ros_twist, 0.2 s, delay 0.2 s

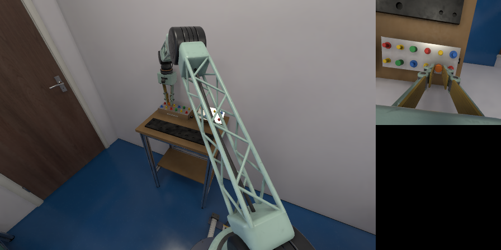R 1049 -38 962, 0 0 -100, 71 71 0, 26. Base. Head -21 39. Camera 59 179 1523, 72 -28 -63, -36 -93 0

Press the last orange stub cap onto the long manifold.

twist: {linear: {x: -0.001, y: 0.000, z: 0.027}, angular: {x: 0.00, y: 0.00, z: 0.00}}
gripper: {position: 0.023}
cmd_vel: {linear: {x: 0.000, y: 0.000}, angular: {z: 0.00}}
head: {pan: 0.00, tilt: 0.00}
